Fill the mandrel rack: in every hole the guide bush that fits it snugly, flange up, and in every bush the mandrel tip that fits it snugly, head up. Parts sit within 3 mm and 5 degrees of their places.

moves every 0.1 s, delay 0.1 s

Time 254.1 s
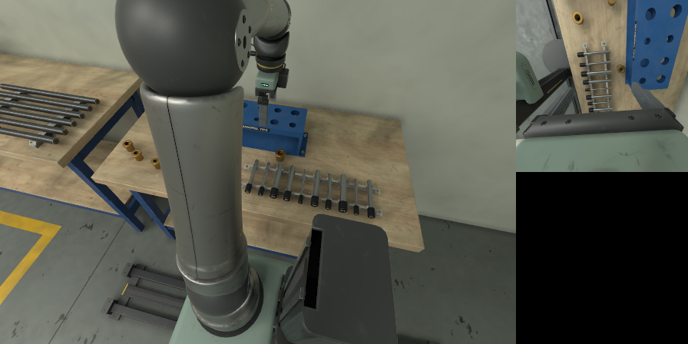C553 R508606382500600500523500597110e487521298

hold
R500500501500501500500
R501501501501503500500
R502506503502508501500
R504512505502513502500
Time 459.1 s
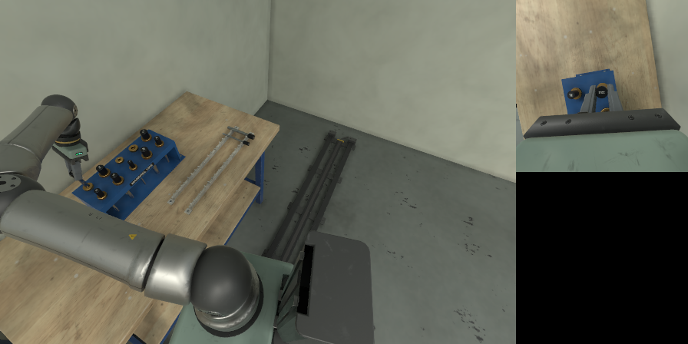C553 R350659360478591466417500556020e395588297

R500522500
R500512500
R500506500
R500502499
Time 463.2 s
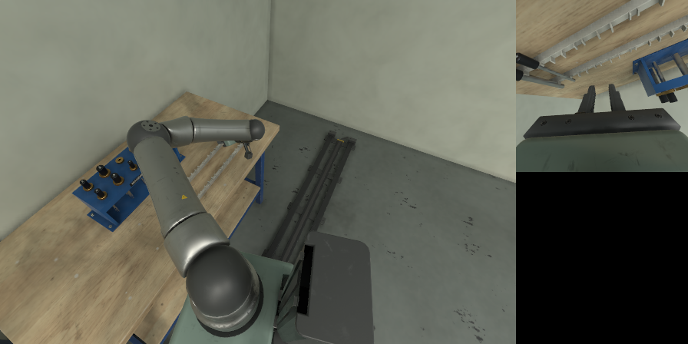C553 R463683429436564543433481428025e435607354

R542516523514489504500
R538515521513490504500
R530514517511492503500
R519513511507495502500
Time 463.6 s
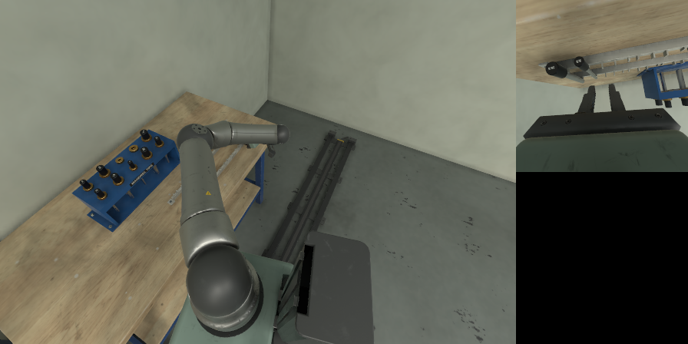C553 R481690439425551543447495415025e459620365

R509514505
R502511501
R500505500500500499500
R500501500
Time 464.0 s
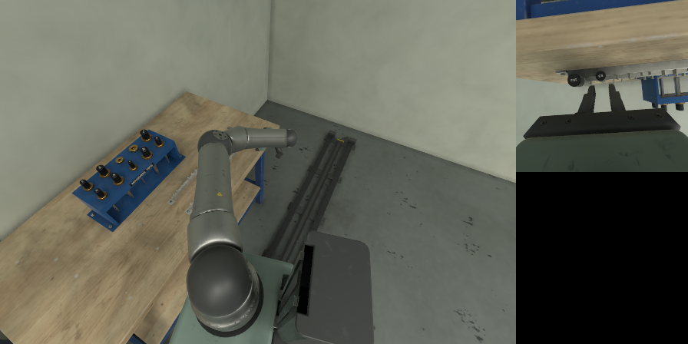C553 R486695442422547542452499412025e469626366

R500500500500500500500
hold
R498502500
R496507501
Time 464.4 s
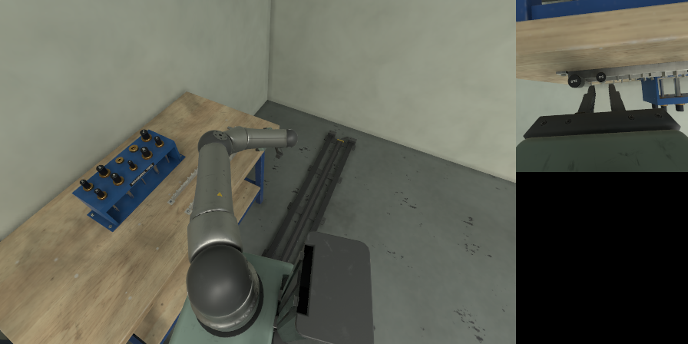C553 R486695442423547542452500412025e469626366

R496511502
R498514501
R500513500
R500508500
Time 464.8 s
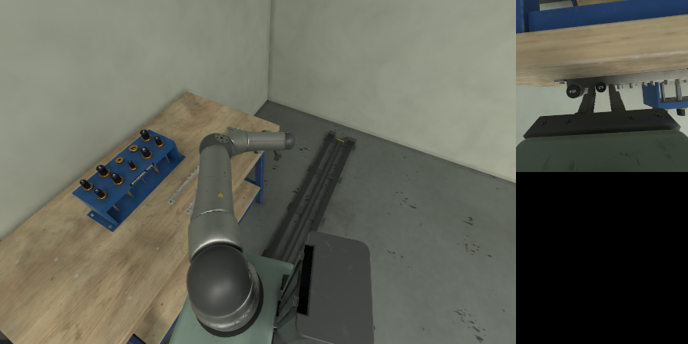C553 R484701442422547542452499412025e470629366

hold
hold
R500500500500500500475
hold
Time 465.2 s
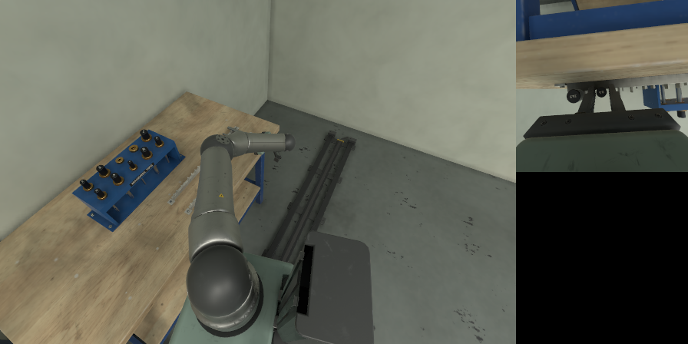C553 R485702442423547542452500412025e470630366

hold
hold
R500499500
R500493500
R499485499
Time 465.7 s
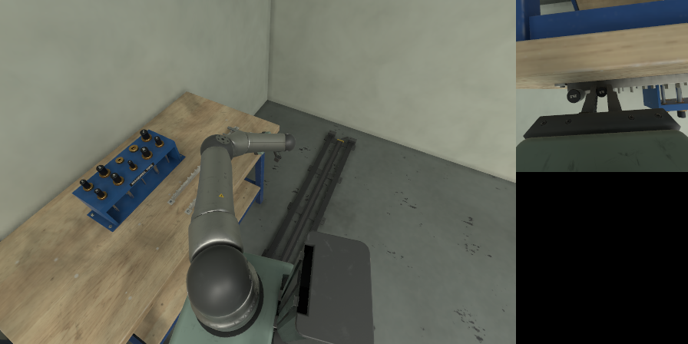C553 R485702442423547542452500412017e470630366

R494480498498502500500
R488479496495504500500
R478477492491507499500e462477494
R471475489487510498500
